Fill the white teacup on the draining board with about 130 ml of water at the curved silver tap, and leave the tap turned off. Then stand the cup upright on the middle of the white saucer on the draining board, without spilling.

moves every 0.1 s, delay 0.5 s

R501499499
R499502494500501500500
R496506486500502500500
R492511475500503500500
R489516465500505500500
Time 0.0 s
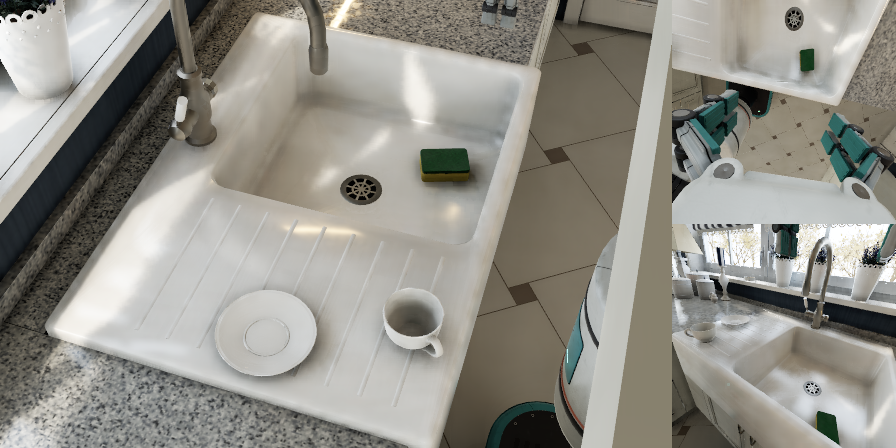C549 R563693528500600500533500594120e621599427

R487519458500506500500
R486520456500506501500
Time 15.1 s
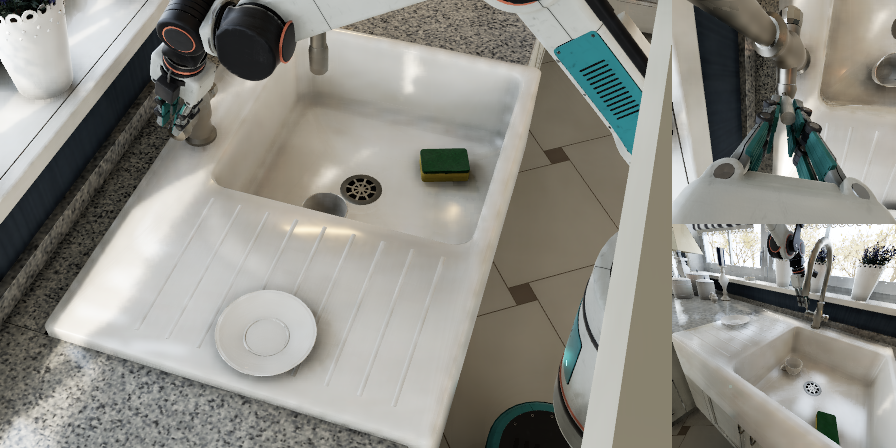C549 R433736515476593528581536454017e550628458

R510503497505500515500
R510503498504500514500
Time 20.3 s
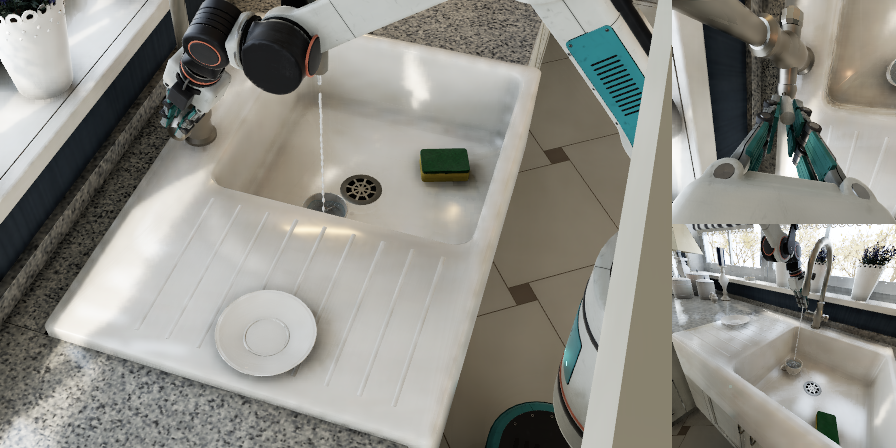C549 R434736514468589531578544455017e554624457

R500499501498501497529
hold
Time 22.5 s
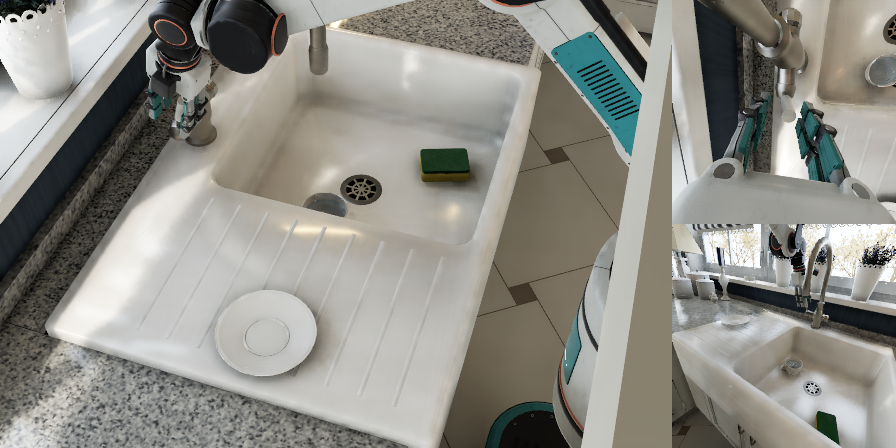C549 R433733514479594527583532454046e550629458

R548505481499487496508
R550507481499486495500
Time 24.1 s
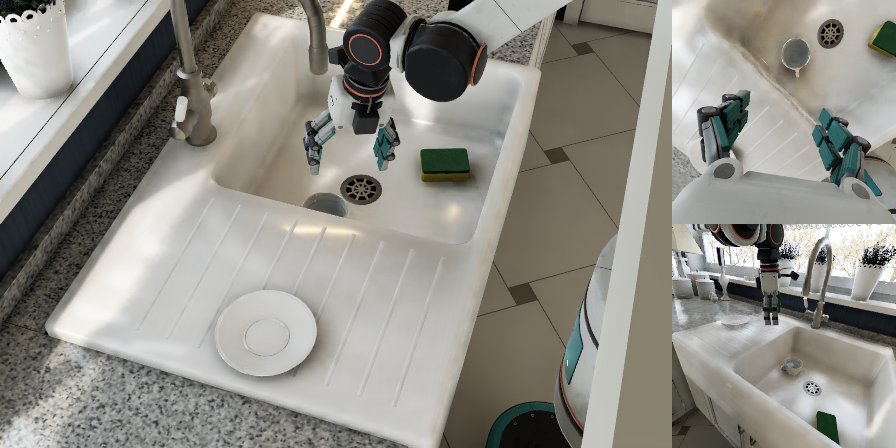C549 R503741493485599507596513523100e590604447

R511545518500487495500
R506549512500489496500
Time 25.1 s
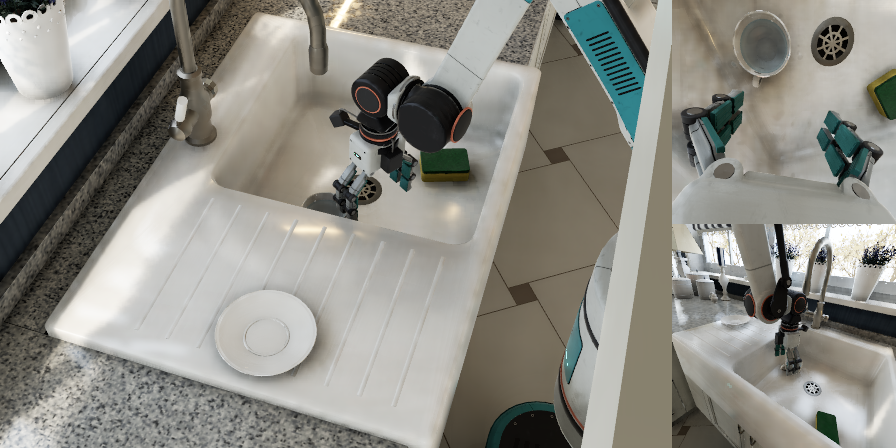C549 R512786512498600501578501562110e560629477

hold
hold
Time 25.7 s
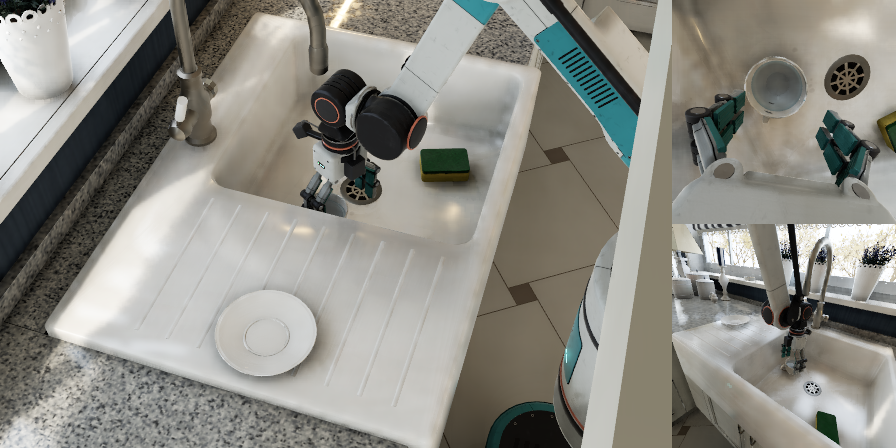C549 R499794517500600500576500565107e550641481

R487522504
R493520502
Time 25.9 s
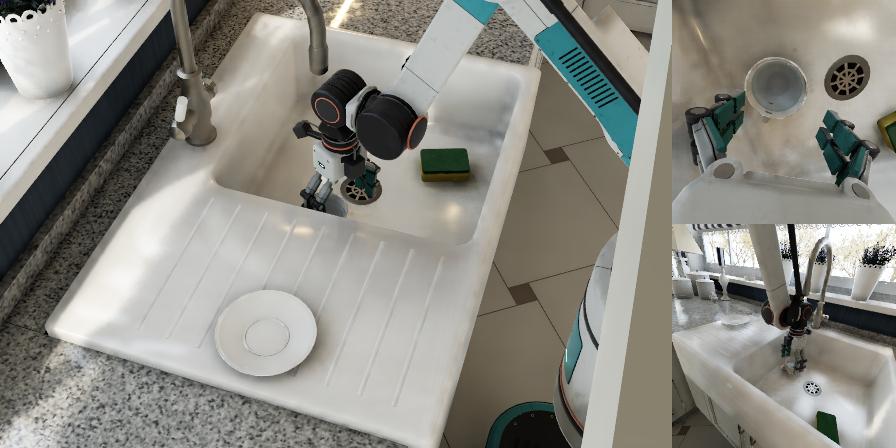C549 R499794517500600500576500565107e550641481

R498513500
R501506499
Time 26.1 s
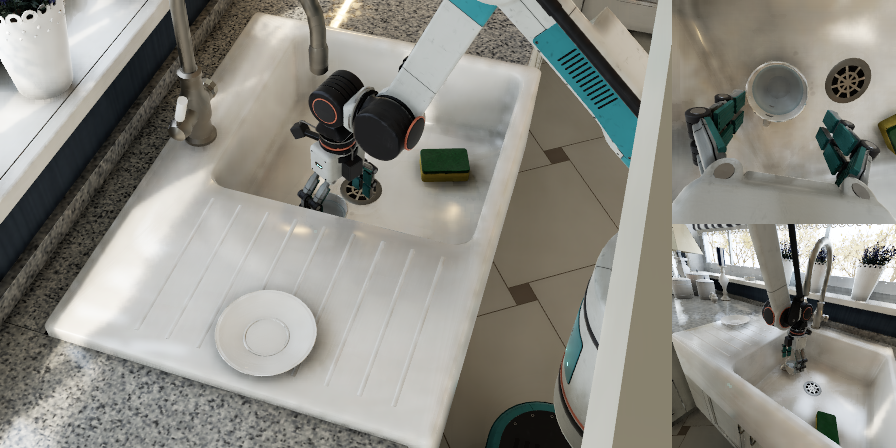C549 R497795517500600500576500565107e549642481

hold
hold
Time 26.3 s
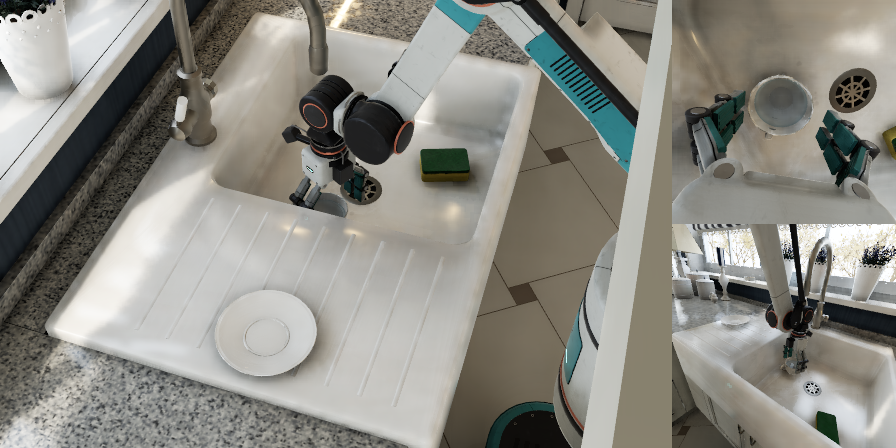C549 R493799519500600500576500565107e546646482

R500498500500500500470
hold
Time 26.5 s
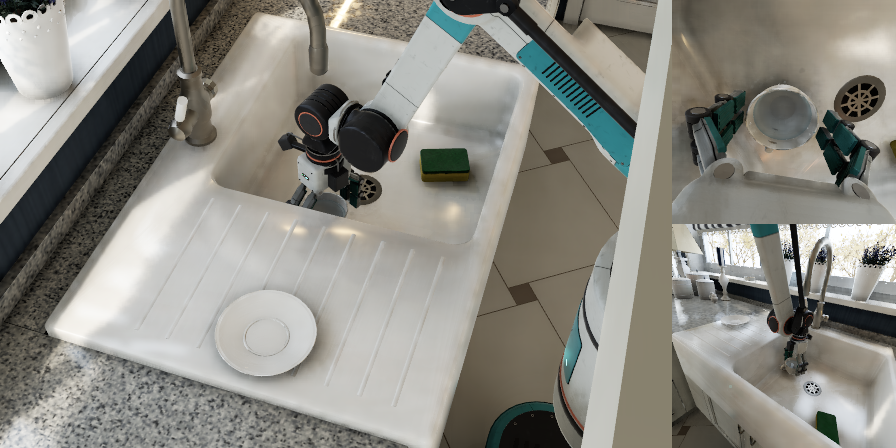C549 R492804519500600500576500565107e544651483

hold
hold
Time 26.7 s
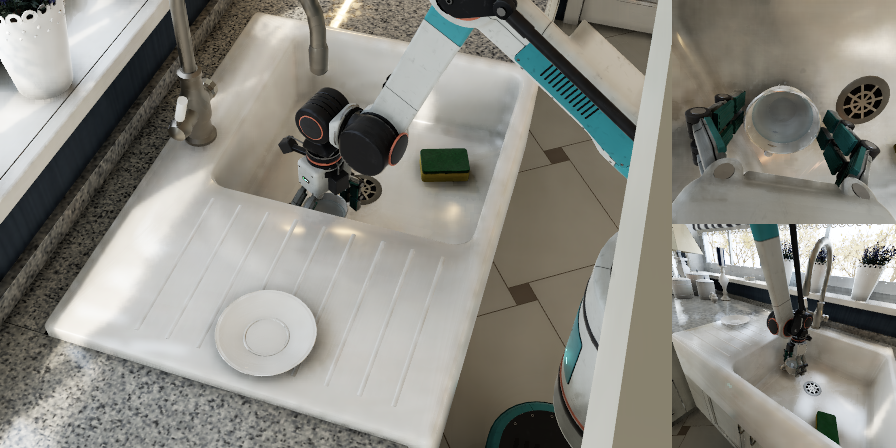C549 R492805519500600500576500565107e543652484

hold
hold
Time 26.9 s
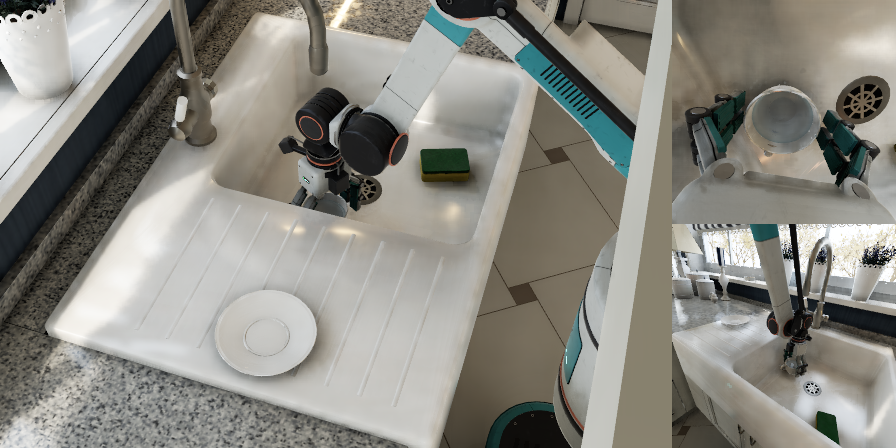C549 R492805519500600500576500565107e543652484

hold
R501499499500500500490
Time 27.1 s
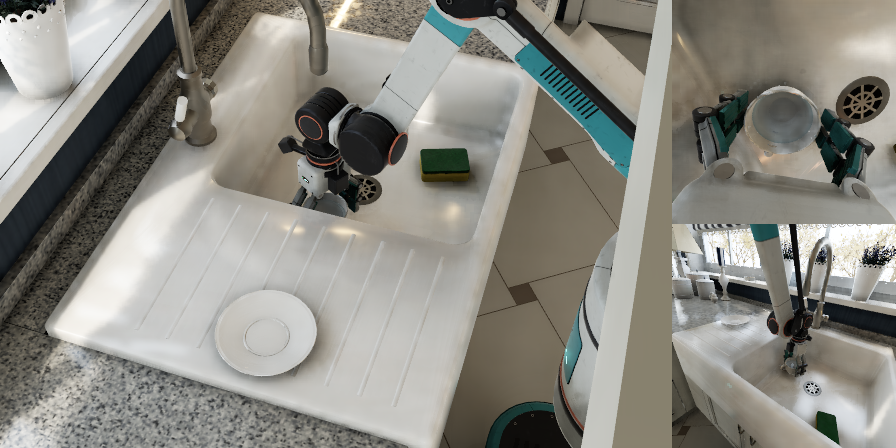C549 R492805519500600500576500565092e543652484

hold
hold
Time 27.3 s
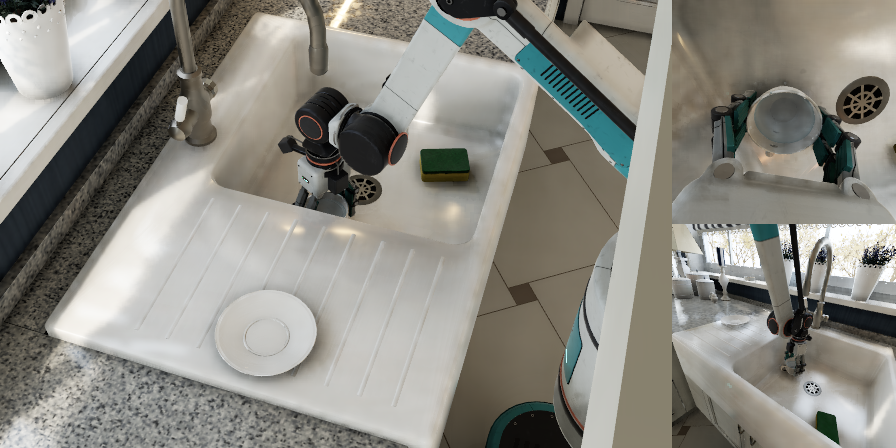C549 R492805519500600500576500565083e543652484

hold
hold
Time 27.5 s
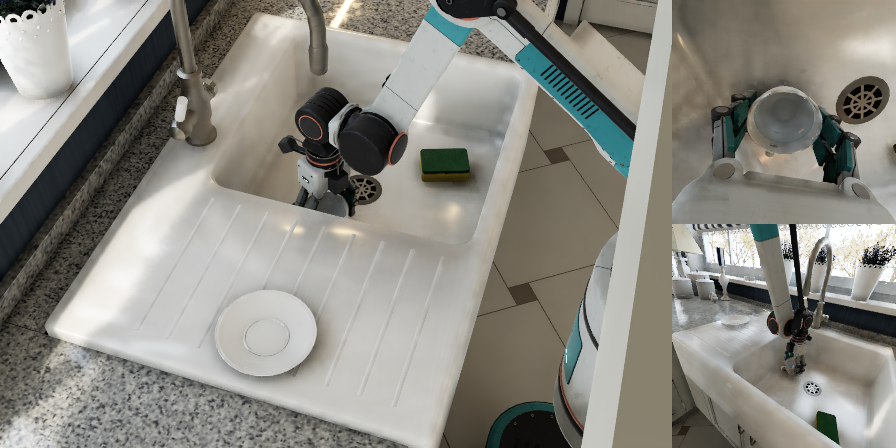C549 R492805519500600500576500565083e543652484

hold
hold
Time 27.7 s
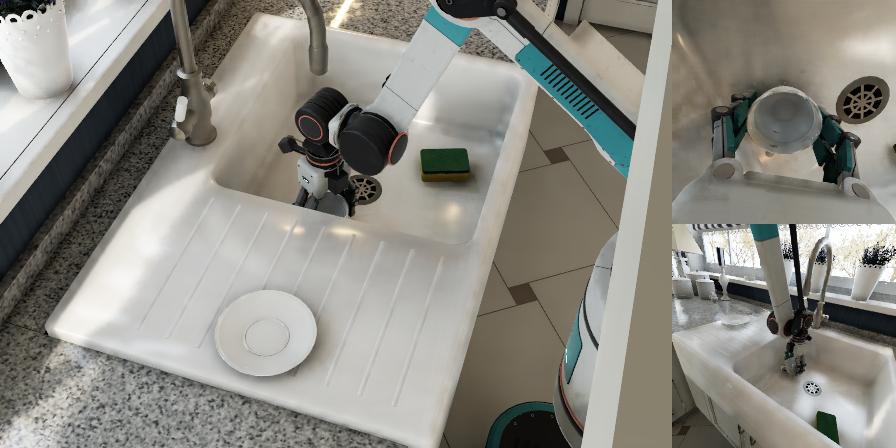C549 R492805519500600500576500565083e543652484

R504492499
R508485498
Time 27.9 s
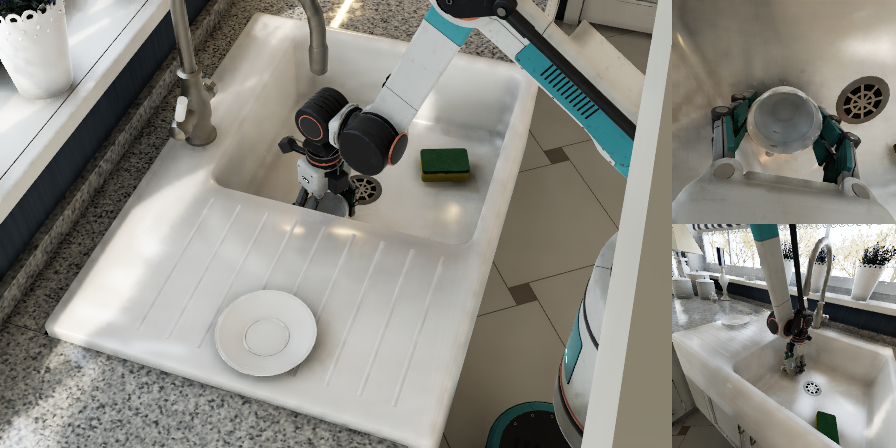C549 R492805519500600500576500565083e543652484

R514482496
R518483494
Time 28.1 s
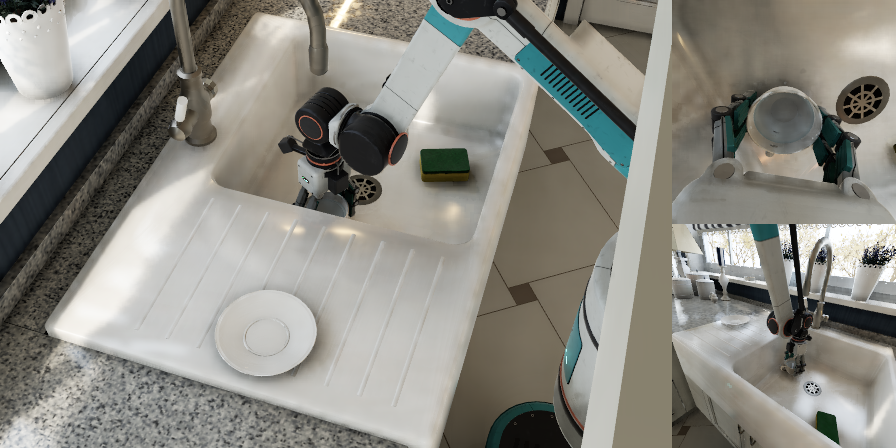C549 R492805519500600500576500565083e543652484

R518488494
R516492495
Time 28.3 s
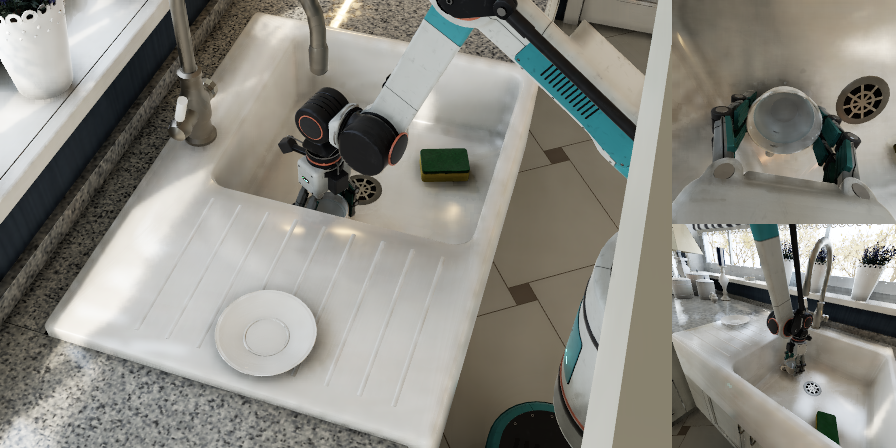C549 R492805519500600500576500565083e543652484

R520491494
R527486492
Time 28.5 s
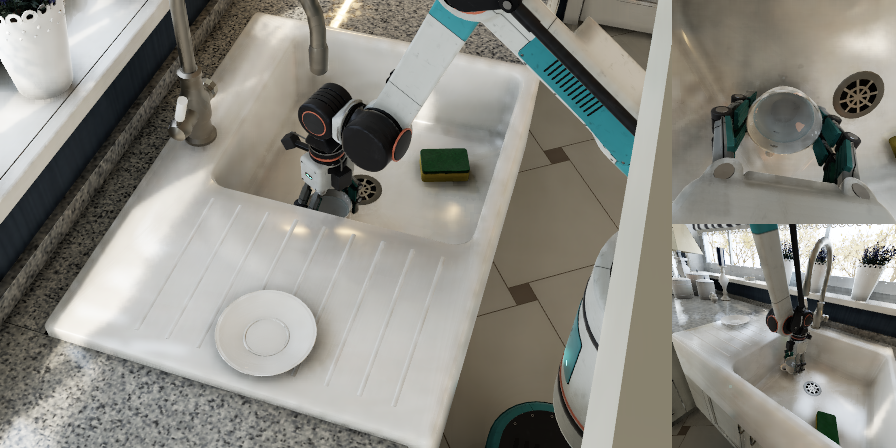C549 R494801518500600500576500565083e544649483

R530476490
R529467489
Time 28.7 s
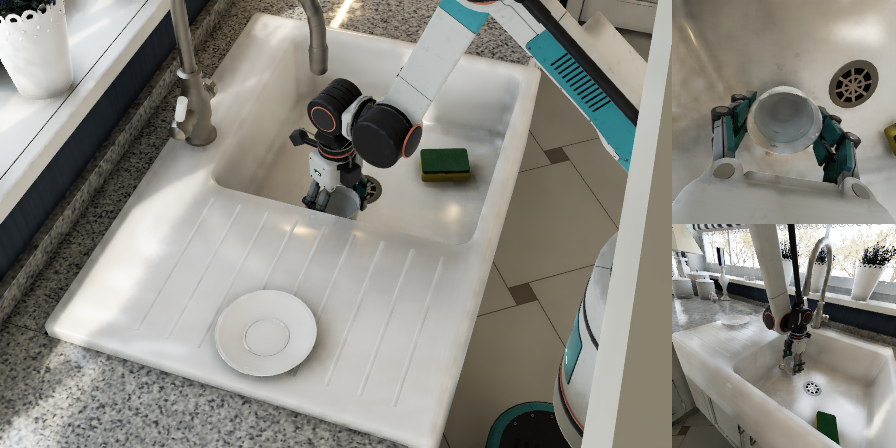C549 R498798517500600500576500565083e547645482

R522459490
R512455493
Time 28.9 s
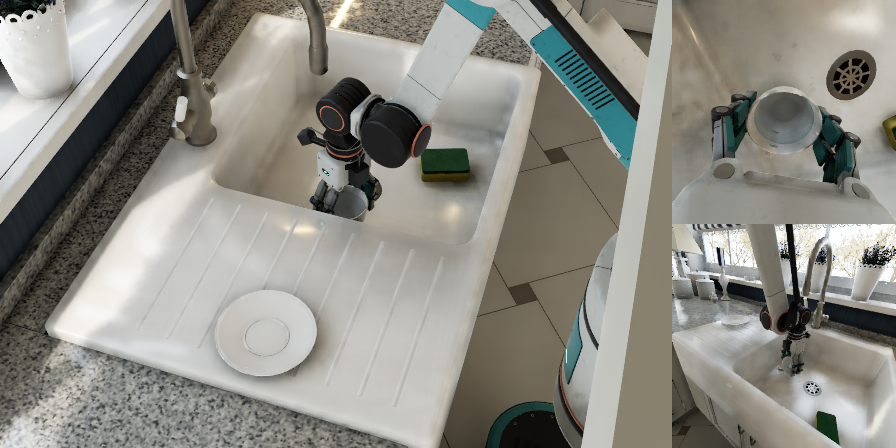C549 R501797516500600500576500565083e548643482

R505454495
R501453494
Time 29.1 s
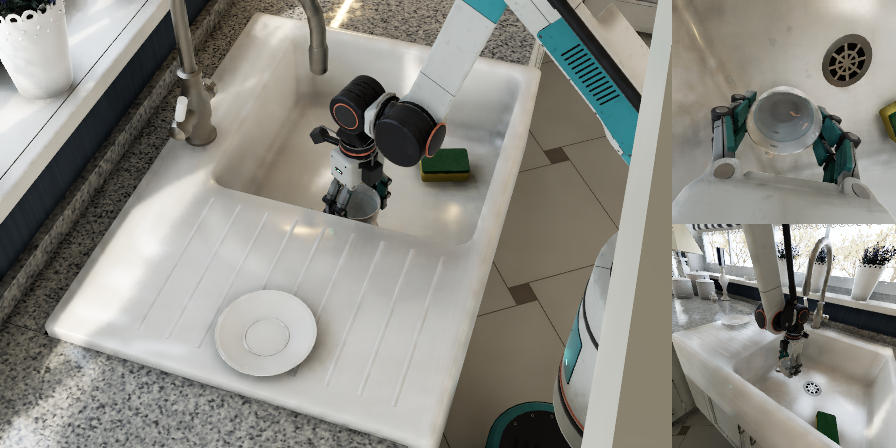C549 R508794514499600500576501565083e551640482

R498453488
R496455481
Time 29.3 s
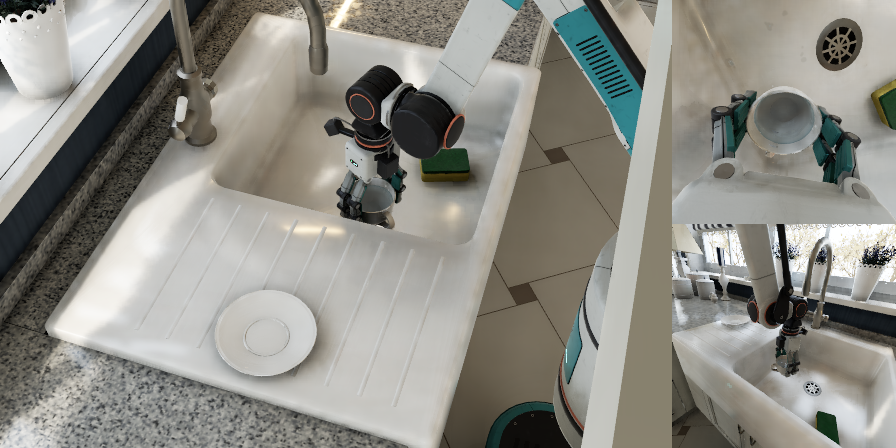C549 R514786511500600500576501565083e557633479

R493462471
R490470461
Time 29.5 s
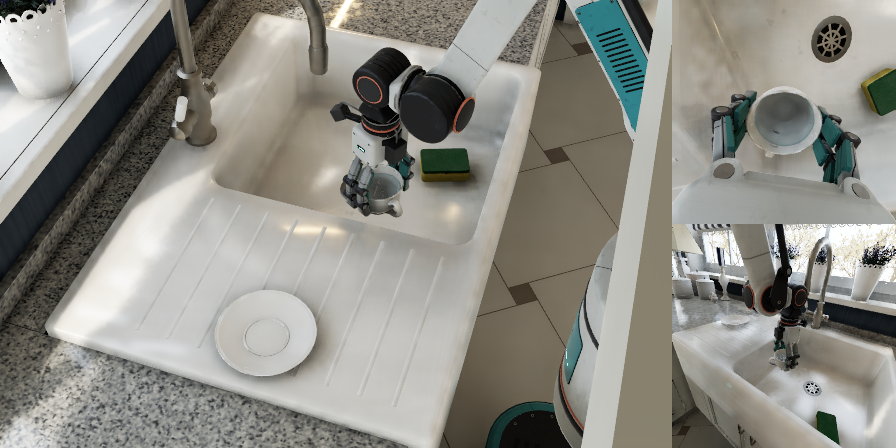C549 R515776510500600500576500565083e563625474

R486480455
R484487453
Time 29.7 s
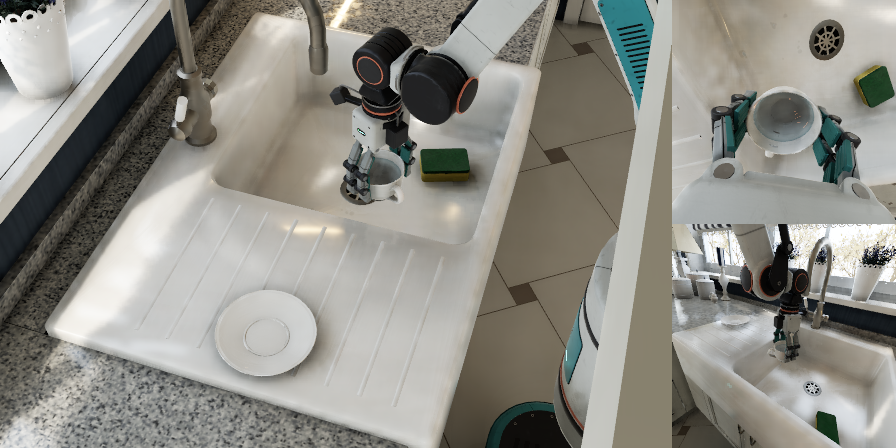C549 R515765509500600499576500565083e570618469

R481491453
R480493453
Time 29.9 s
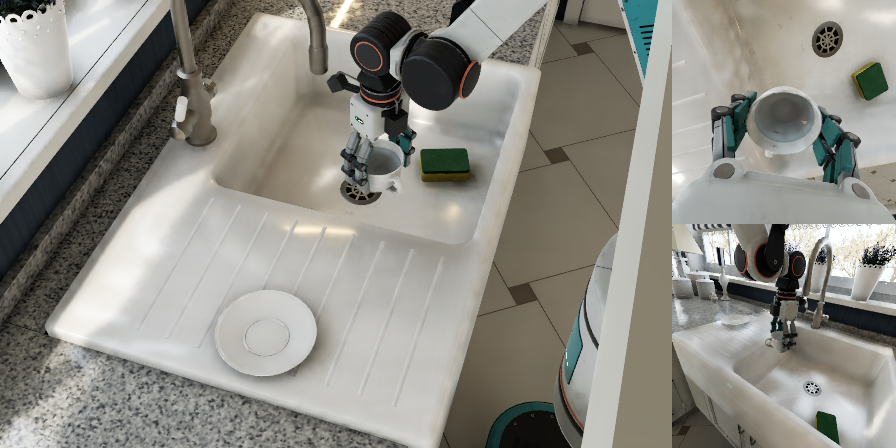C549 R514756504500600500576500565083e576612462

R477496454
R474497455
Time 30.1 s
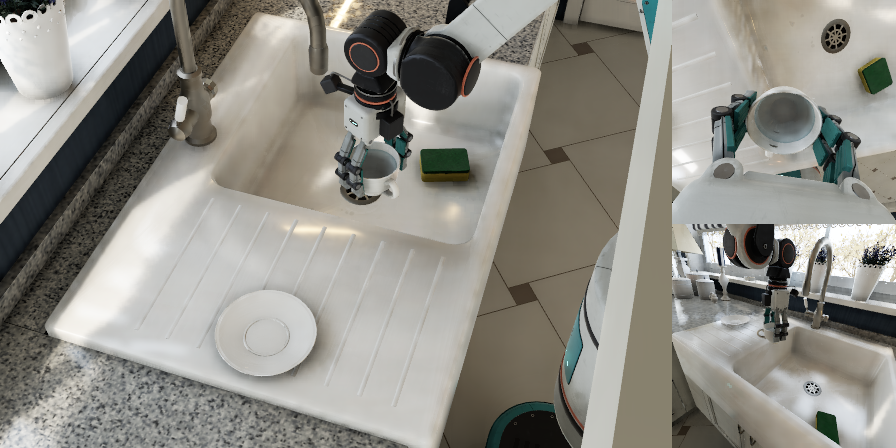C549 R511750495500600500576500565083e580609455

R473499456
R473500456
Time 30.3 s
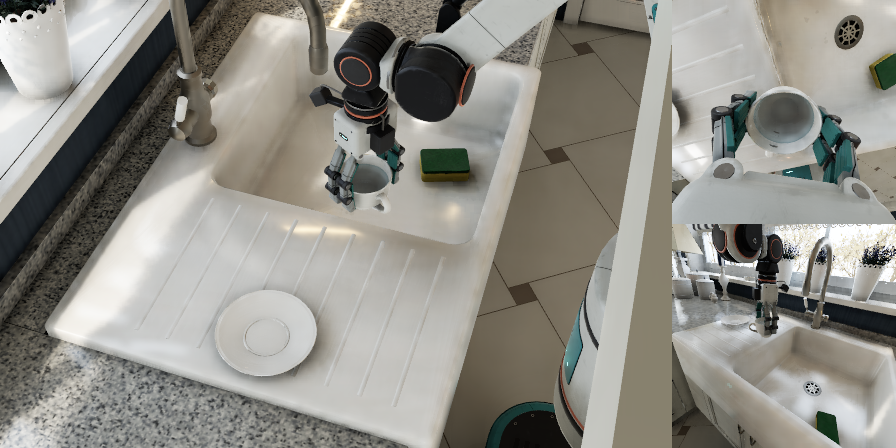C549 R507748484500600501576499565083e581607450

R472500457
R472499457
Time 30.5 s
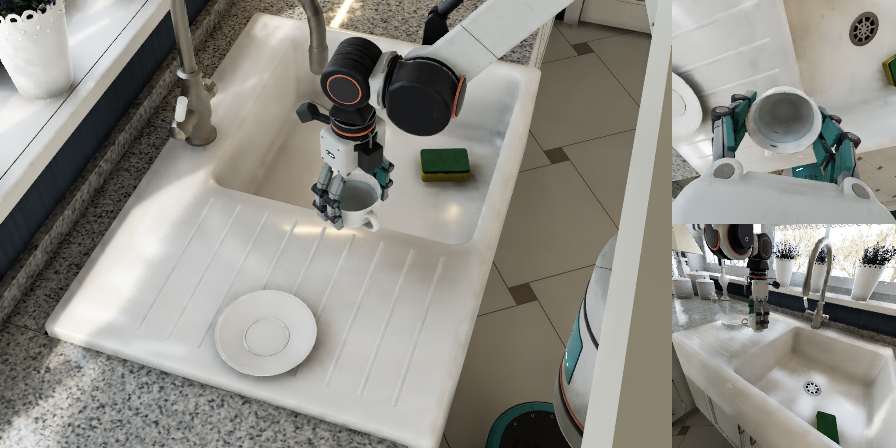C549 R502747474500600501576499565083e581607447

R472500457
R473500458
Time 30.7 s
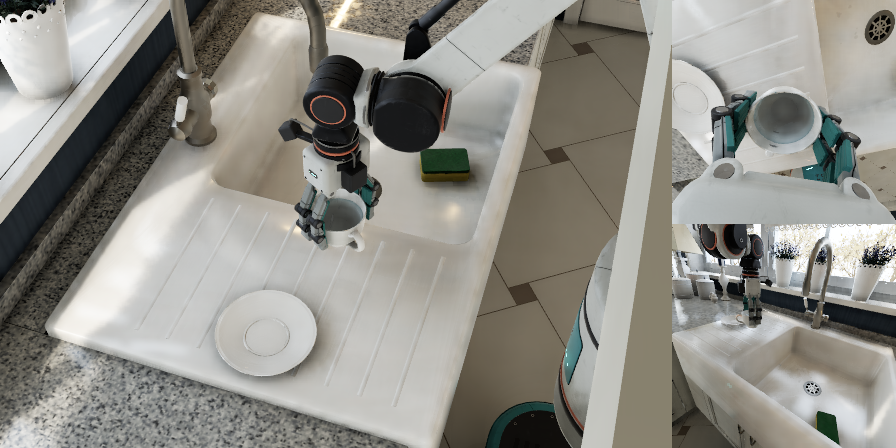C549 R496747464500600501576499565083e578607444

R476500464
R481499471
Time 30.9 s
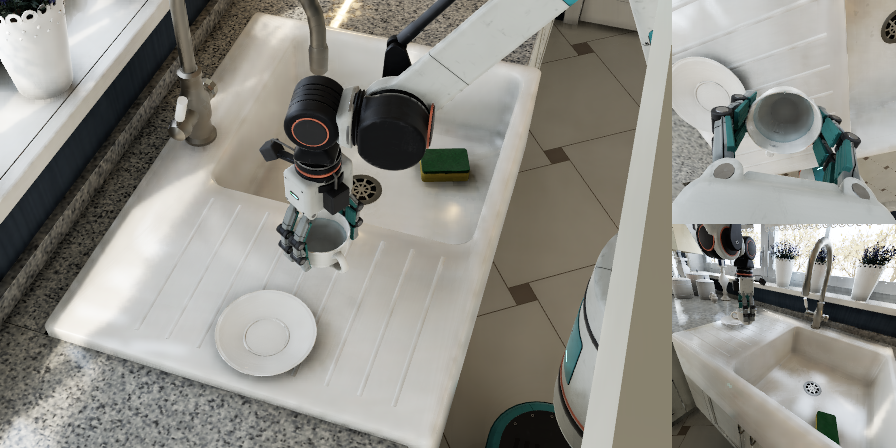C549 R489747454500600501576499565083e575608441

R487499481
R493499488
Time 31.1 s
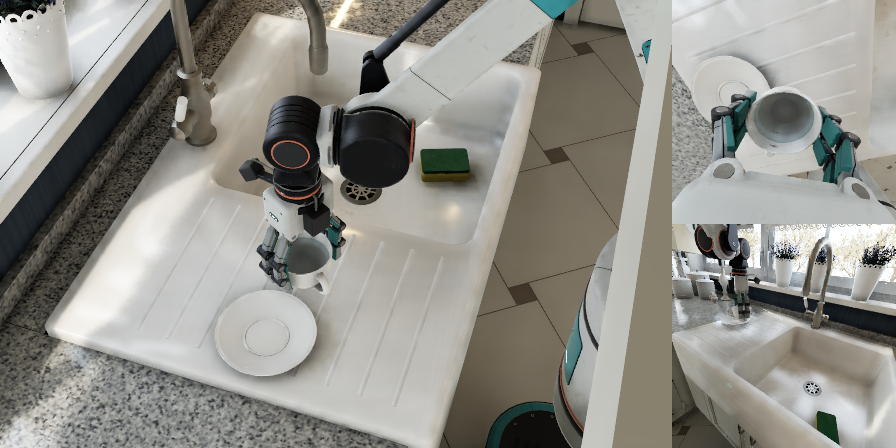C549 R483748445500600500576499565083e571610438

hold
R500498499500500500500
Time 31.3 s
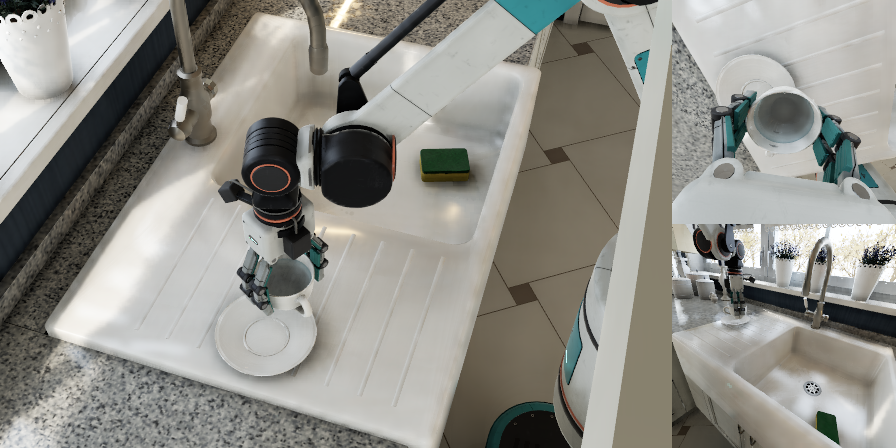C549 R477748436500600501576499565083e567612434

hold
hold
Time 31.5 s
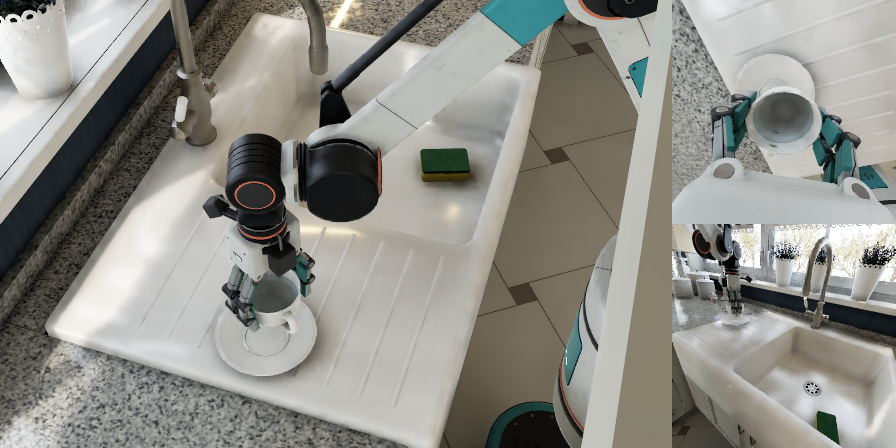C549 R473748430500600500576500565083e564614432

hold
hold
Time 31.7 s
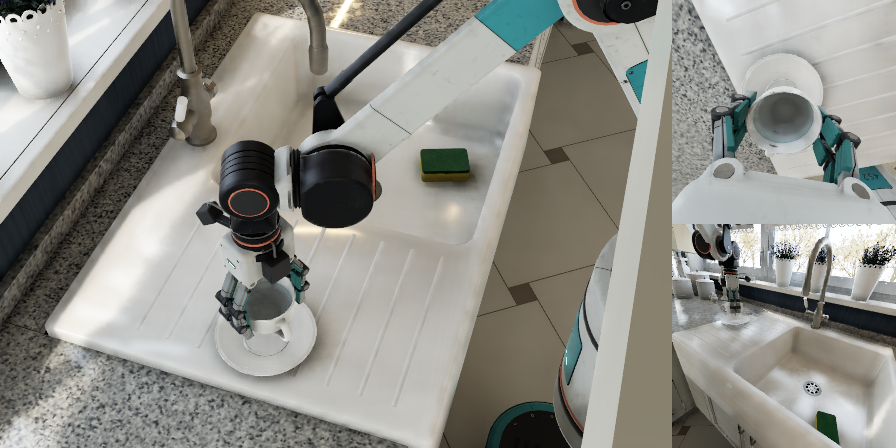C549 R471748428500600500576500565083e563614431

hold
hold
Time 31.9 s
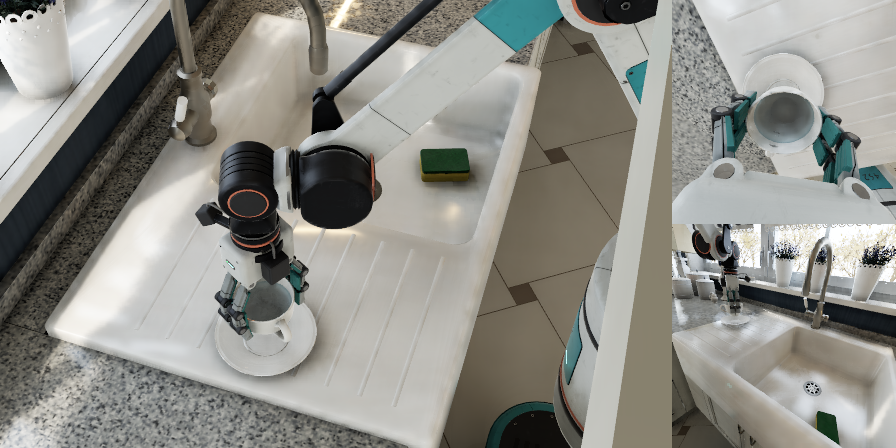C549 R471748428500600500576500565083e563614431

R501504501
R500510501
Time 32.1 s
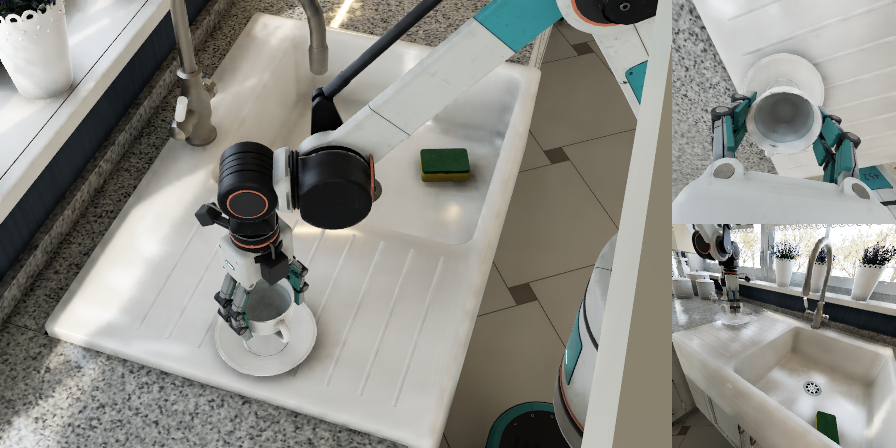C549 R471748428500600500576500565083e563615431

R499514500
R500516500
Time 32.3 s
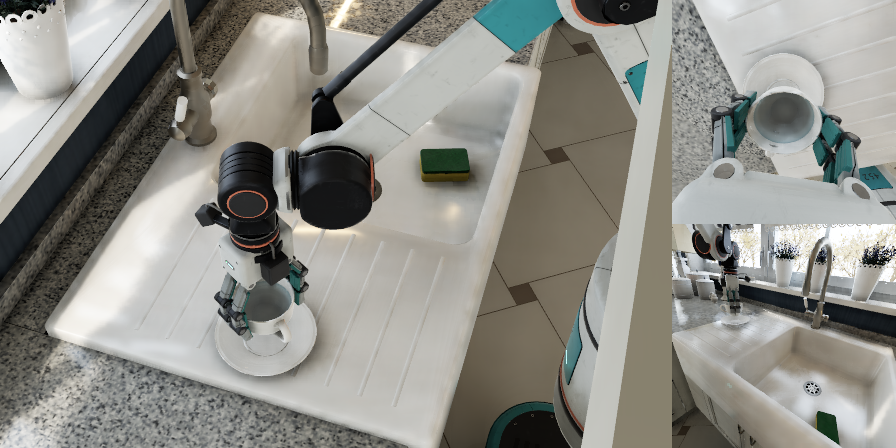C549 R471748428500600500576500565083e563615431

R501513500
R500507501
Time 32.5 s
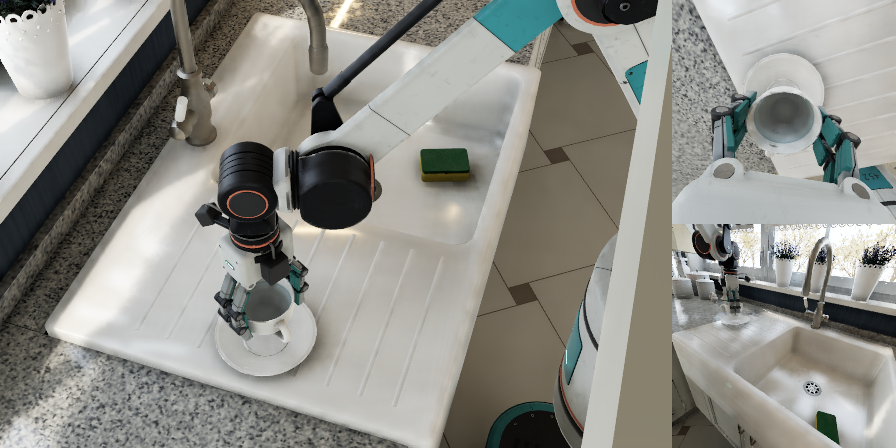C549 R471749428500600500576500565083e563615431

R501502501
hold
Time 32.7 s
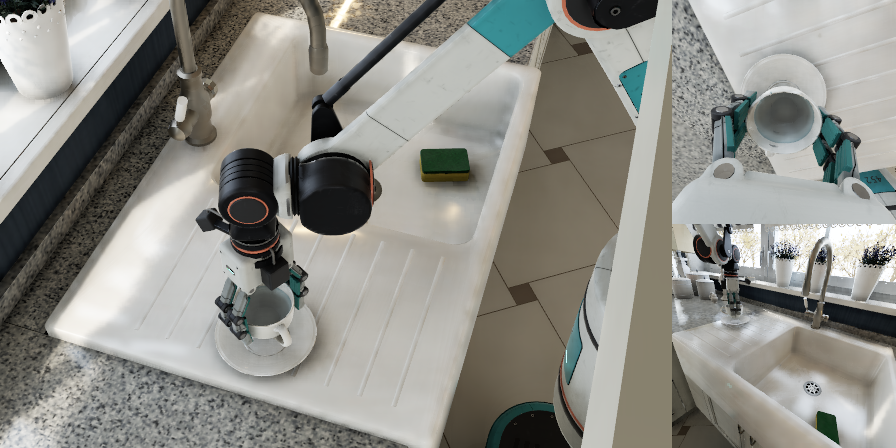C549 R471752428500600500576500565083e561616431

hold
hold
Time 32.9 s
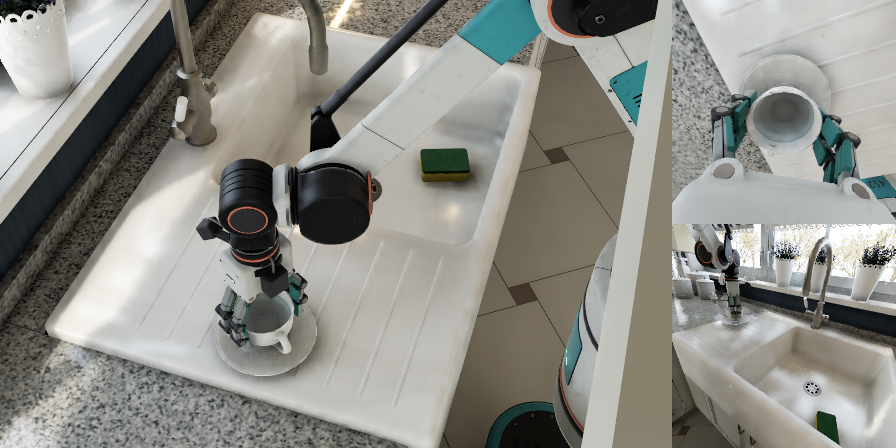C549 R471756428500600500576500565083e558618431

hold
R501498500500500500527
